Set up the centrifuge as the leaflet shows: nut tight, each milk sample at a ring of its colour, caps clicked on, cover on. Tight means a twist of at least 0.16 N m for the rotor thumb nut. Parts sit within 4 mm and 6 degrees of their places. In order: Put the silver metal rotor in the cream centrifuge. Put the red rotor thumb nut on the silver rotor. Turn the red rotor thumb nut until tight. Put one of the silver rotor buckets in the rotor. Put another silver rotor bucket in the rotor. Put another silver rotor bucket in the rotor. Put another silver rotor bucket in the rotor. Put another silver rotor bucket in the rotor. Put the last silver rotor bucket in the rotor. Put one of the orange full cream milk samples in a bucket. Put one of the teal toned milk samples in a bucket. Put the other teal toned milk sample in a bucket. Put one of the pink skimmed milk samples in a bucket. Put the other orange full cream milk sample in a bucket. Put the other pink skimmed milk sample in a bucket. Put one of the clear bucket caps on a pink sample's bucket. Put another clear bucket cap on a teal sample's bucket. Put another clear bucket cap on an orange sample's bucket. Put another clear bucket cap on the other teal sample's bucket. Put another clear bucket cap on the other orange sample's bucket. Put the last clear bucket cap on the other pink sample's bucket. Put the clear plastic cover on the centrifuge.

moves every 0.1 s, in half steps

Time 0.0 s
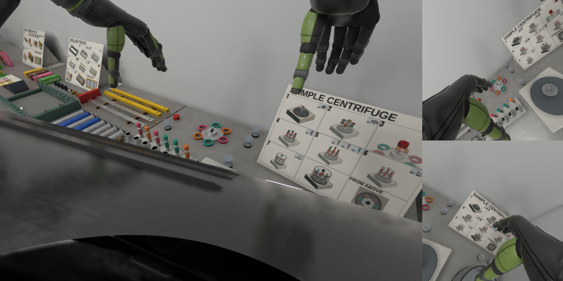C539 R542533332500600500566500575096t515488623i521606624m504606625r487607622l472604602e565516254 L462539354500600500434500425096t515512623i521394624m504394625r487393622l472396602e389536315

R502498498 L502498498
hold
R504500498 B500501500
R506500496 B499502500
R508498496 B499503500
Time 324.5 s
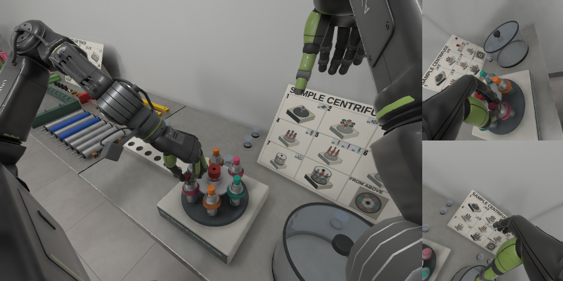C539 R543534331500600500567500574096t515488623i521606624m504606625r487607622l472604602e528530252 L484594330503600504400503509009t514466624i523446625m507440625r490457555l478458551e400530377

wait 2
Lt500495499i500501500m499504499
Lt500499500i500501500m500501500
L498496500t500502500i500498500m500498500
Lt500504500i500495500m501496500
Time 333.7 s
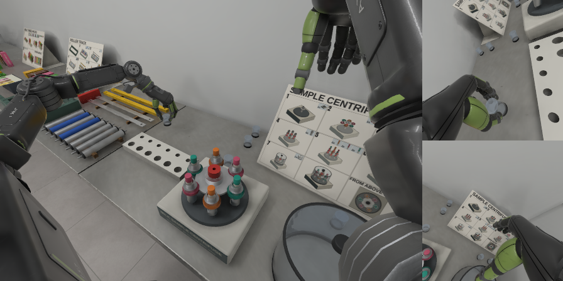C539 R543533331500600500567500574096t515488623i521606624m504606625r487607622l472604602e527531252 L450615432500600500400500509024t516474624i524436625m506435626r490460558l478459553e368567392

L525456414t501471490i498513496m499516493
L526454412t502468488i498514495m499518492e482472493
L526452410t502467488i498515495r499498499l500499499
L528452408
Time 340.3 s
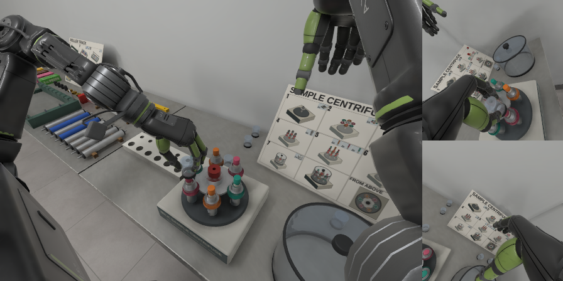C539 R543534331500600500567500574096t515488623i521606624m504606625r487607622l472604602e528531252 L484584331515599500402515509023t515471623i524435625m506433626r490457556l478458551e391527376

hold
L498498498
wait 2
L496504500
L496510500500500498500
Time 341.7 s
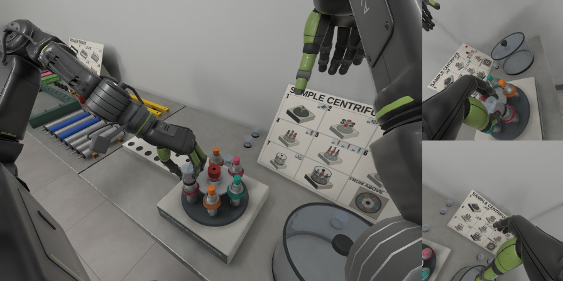C539 R543534331500600500567500574096t515488623i521606624m504606625r487607622l472604602e528531252 L484590331516599500402516509023t515471623i524435626m506433626r490457556l478458551e392529378

hold
hold
L498500500502500500500
L498502500
L498504498
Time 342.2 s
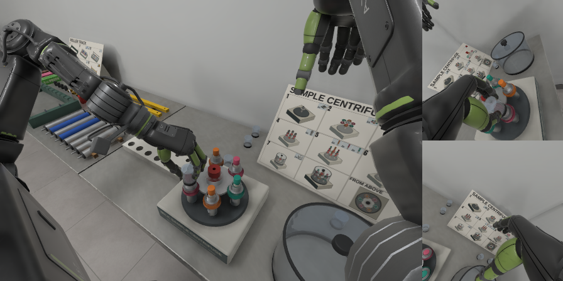C539 R543534331500600500567500574096t515488623i521606624m504606625r487607622l472604602e528531252 L484591331516599500402516509023t515471623i524435626m506433626r490457556l478458551e392529378

L498506498e502496498
L498506500
L498508500
L498508500500500500500
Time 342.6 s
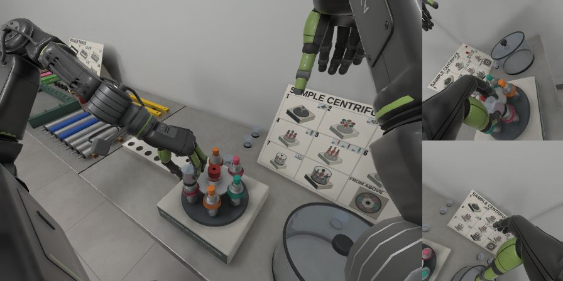C539 R543533331500600500567500574096t515488623i521606624m504606625r487607622l472604602e528531252 L484591331517599500402517509022t515471623i524435625m506432626r490457556l478458551e392529377

hold
hold
L498504498500500500500
hold
L498504498
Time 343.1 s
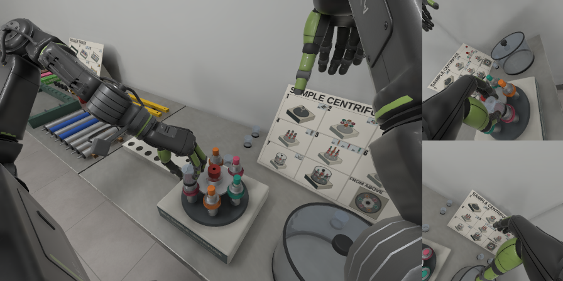C539 R543534331500600500567500574096t515488623i521606624m504606625r487607622l472604602e528531252 L484591331517599500402517509022t515471623i524435625m506433626r490457556l478458551e392529377

hold
Lt502469487i498515495
L498504498502500500500
hold
L496504496
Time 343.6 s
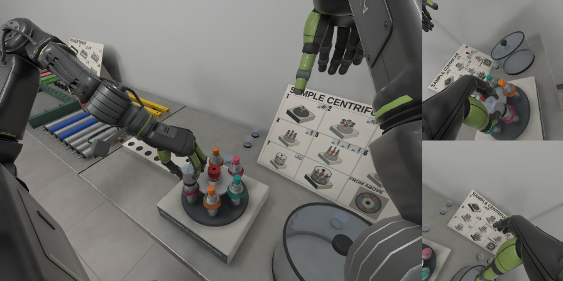C539 R543534331500600500567500574096t515488623i521606624m504606625r487607622l472604602e528531252 L484591331517599501402517509022t514471623i524435625m506432626r490457556l478458551e393529377

hold
hold
L498506500500500498500
hold
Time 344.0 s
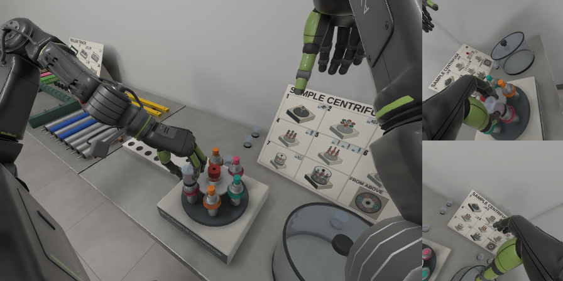C539 R543534331500600500567500574096t515488623i521606624m504606625r487607622l472604602e528531252 L484591330517598501402517509022t514471623i524435625m506432626r490457556l478458551e392529377

L496508498
L498510498
hold
hold
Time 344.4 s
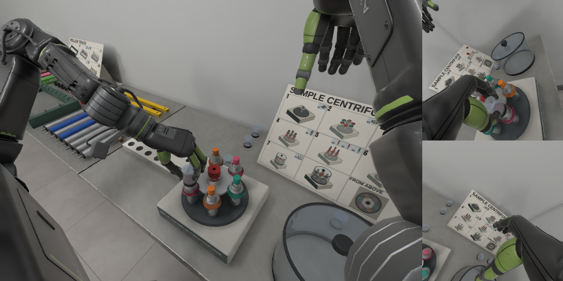C539 R543533331500600500567500574096t515488623i521606624m504606625r487607622l472604602e528531252 L484591330518598501402518509022t513471623i524435625m506432626r490457556l478458551e393529377

hold
L496506500
L496504500
L498502500
L498500500t505469487
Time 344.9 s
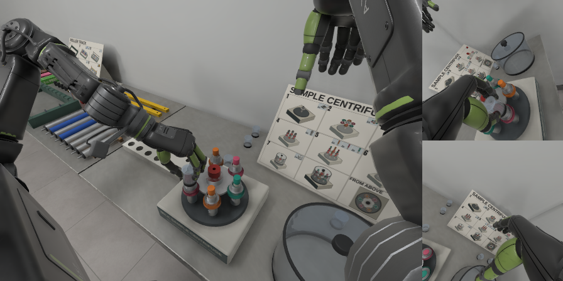C539 R543534331500600500567500574096t515488623i521606624m504606625r487607622l472604602e528531252 L484591330518598501402518509022t513471623i524435625m506432626r490457556l478458551e392529377

L498500498502500500500
hold
L496500498
L496500500500500498500
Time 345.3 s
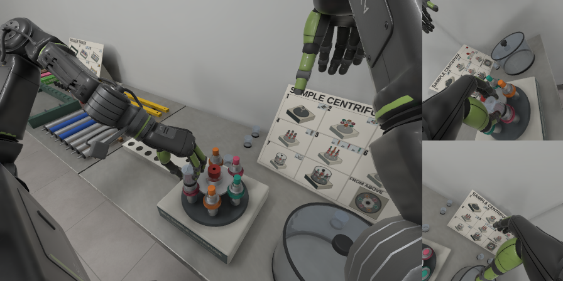C539 R543534331500600500567500574096t515488623i521606624m504606625r487607622l472604602e528531252 L484591330518598502402518509022t514471623i524435625m506432626r490457556l478458551e392528377

hold
L498502498502500498500
hold
L496500498
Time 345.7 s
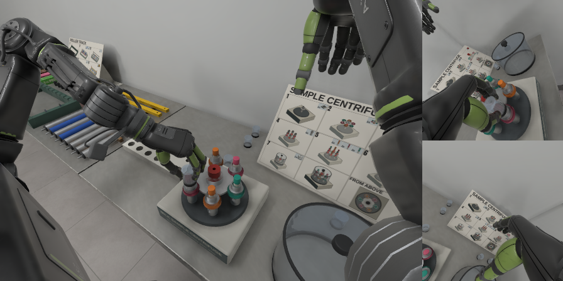C539 R543533331500600500567500574096t515488623i521606624m504606625r487607622l472604602e528531252 L484591330519598503402519509022t514471623i524435625m506432626r490457556l478458551e392529377

hold
L498500500
hold
hold
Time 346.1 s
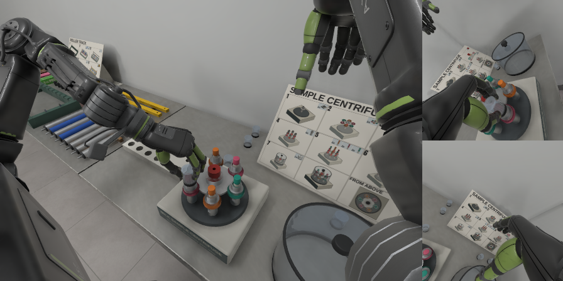C539 R543534331500600500567500574096t515488623i521606624m504606625r487607622l472604602e528531252 L484591330519598503402519509022t514471623i524435625m506432626r490457556l478458551e392529377

L496500498
hold
L496502500
hold
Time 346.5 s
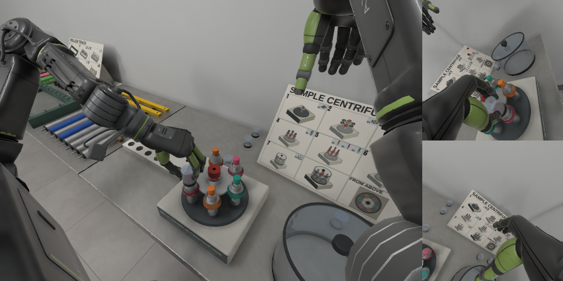C539 R543534331500600500567500574096t515488623i521606624m504606625r487607622l472604602e528531252 L484591330519598503402519509022t514471623i524435625m506432626r490457556l478458551e392529377

L498504500
hold
L498506498
hold
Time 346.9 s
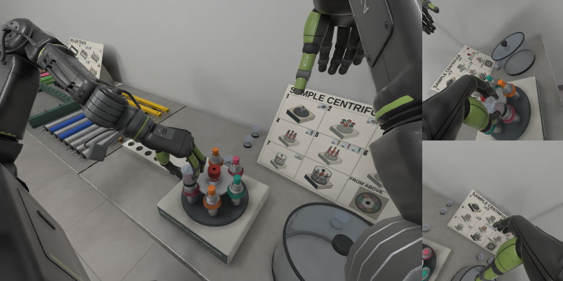C539 R543533331500600500567500574096t515488623i521606624m504606625r487607622l472604602e528531252 L484591330520598503402519509022t514471623i524435625m506432626r490457556l478458551e392529377

L498506500
hold
hold
hold
L498504498
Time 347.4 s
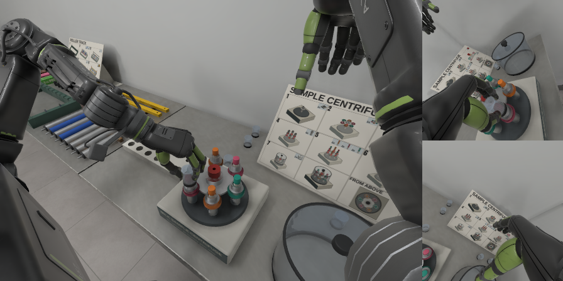C539 R543534331500600500567500574096t515488623i521606624m504606625r487607622l472604602e528531252 L484591330520598503402519509022t514471623i524435625m506432626r490457556l478458551e392529377

L496500498
L496498500502500500500
L498492500t505468486i498514496
hold
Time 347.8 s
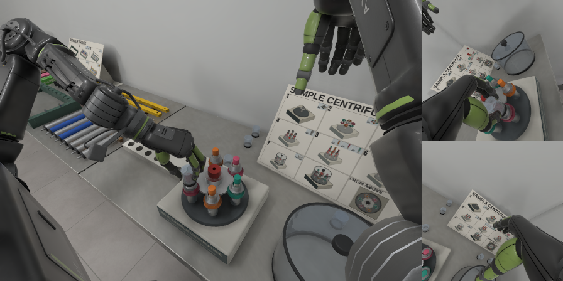C539 R543534331500600500567500574096t515488623i521606624m504606625r487607622l472604602e528531252 L484591330519598503402519510022t515471623i524435625m506432626r490457556l478458551e392529377

L498496496504500498500
L498498496506500500500
L498498496506500500500
L500498496508500499500
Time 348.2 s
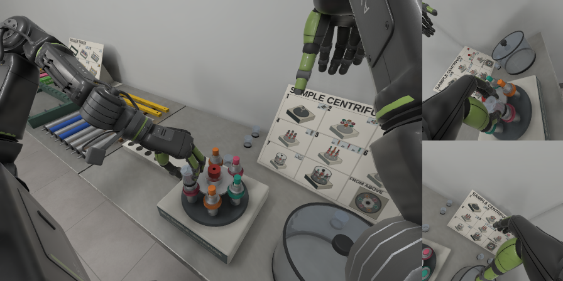C539 R543534331500600500567500574096t515488623i521606624m504606625r487607622l472604602e528530252 L484591330520598507402519510022t516471623i525434626m506432626r490457556l478458551e393528376

L498498494510500499500
L498498494510500499500
L498500494510500499500
L498500496510500499500
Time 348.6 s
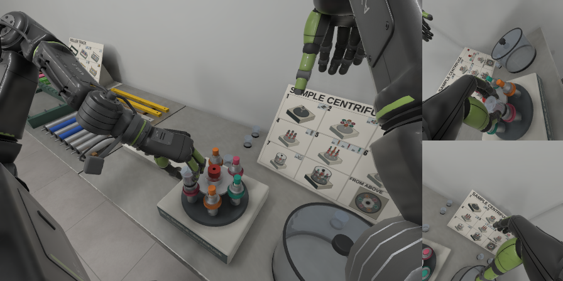C539 R543534331500600500567500574096t515488623i521606624m504606625r487607622l472604602e528531252 L484591329520597515402519512022t516471623i525434626m506432626r490457556l478458551e395525374

L498498496508500499500
Lt502468486
L498498498504500500500
hold
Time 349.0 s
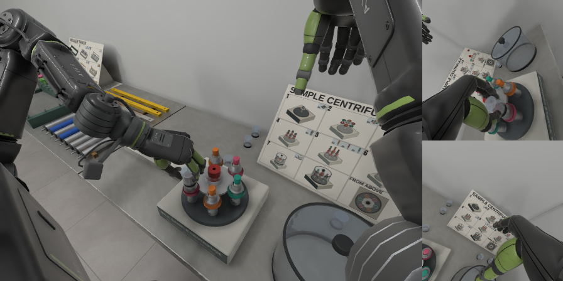C539 R543534331500600500567500574096t515488623i521606624m504606625r487607622l472604602e528531252 L484591329520596518402518512022t515471623i525435626m506432626r490457556l478458551e396524373

hold
hold
L498500502
hold
L498500504498500498500
